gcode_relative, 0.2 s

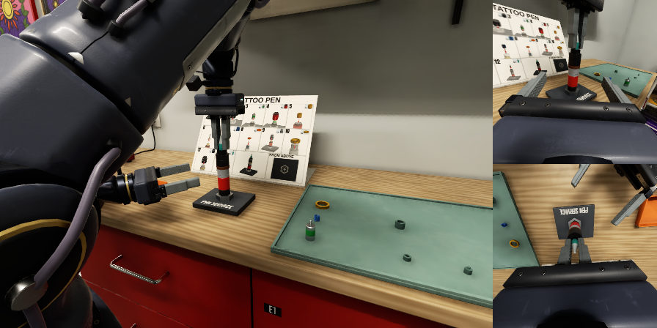R 542 -98 161, 0 0 -100, 0 100 0, 12. L 477 -41 97, 73 -68 8, -69 -73 0, 110. Base. Camera 16 -403 288, 87 40 -29, 41 -91 -3

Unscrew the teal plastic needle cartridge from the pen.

T1 G91 G1 X0.1 Y0.0 Z-2.8 A0.0 B0.0 C0.0 S8.7
T2 G91 G1 X12.5 Y-10.7 Z-2.9 A0.4 B0.4 C0.2 S91.0
